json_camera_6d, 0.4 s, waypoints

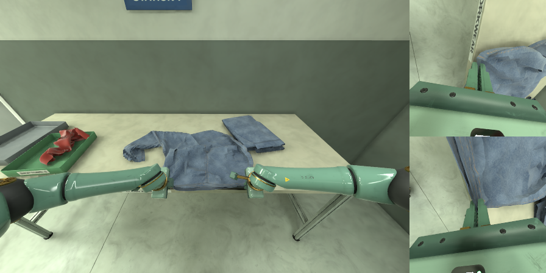R 191 224 619, 1 45 89, 1 -89 45, 4. L -169 224 619, 1 45 89, 0 -89 45, 4. Base. Head 0 37. Camera 1390, 0 -80 -60
{"right": {"position": [0.191, 0.224, 0.619], "rotation": [-1.000, -0.004, 0.011, 0.009, -0.891, 0.455], "gripper": 0.004}, "left": {"position": [-0.169, 0.224, 0.619], "rotation": [-1.000, 0.003, 0.007, 0.001, -0.891, 0.454], "gripper": 0.004}, "base": [0.000, 0.000, 0.000], "head": [0.001, 0.649]}

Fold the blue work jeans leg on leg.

{"right": {"position": [0.193, 0.237, 0.616], "rotation": [-1.000, -0.005, 0.007, 0.008, -0.888, 0.460], "gripper": 0.000}, "left": {"position": [-0.170, 0.238, 0.616], "rotation": [-1.000, 0.000, -0.002, -0.001, -0.887, 0.461], "gripper": 0.000}, "base": [0.000, 0.000, 0.000], "head": [0.000, 0.651]}
